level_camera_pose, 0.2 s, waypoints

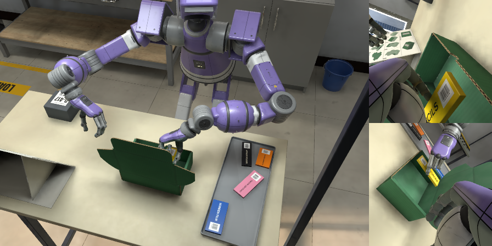R -357 926 812, -11 94 -34, 95 0 -30, 43, tips 15 18 124, 21 75 125, 4 76 125, -12 76 122. L -82 1018 741, -18 85 -50, 95 2 -30, 26, tips 13 -18 124, 15 -73 126, 6 -45 62, -11 -43 55. Base. Camera 1916, -1 74 67, 100 2 0
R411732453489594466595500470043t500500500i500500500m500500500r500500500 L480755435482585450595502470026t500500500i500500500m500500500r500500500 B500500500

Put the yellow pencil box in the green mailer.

Rt500501500m500500501 L480755435482585450595502469011t501490498i501510498m500501501
